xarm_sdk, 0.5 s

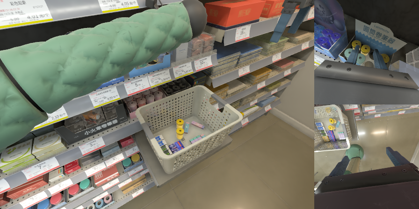R 575 -493 1376, 0 0 -100, 0 -100 0, 110. L 870 -151 1347, 87 14 -47, 15 -99 0, 41. Camera 417 97 1533, 61 -39 -69, -58 -81 -5
right.set_servo_cartesian([575.0, -492.6, 1376.0, -179.9, 0.2, 0.0])
right.set_gripper_position(850)
left.set_servo_cartesian([870.3, -151.4, 1346.9, -179.5, -62.1, 8.3])
left.set_gripper_position(320)

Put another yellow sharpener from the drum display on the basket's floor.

right.set_servo_cartesian([574.3, -492.5, 1376.3, -180.0, 0.1, 0.0])
left.set_servo_cartesian([899.2, -149.8, 1332.1, -179.5, -61.2, 13.9])
